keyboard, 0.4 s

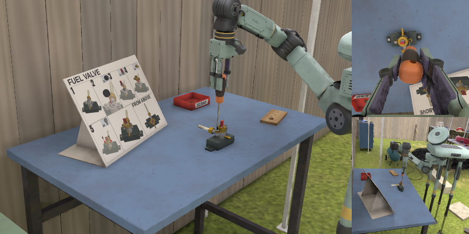R 164 395 1390, 0 100 0, -73 0 -69, 32. Base. Camera 631, 1 35 94, 100 -3 0

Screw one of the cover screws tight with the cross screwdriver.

> a1 e44 x32
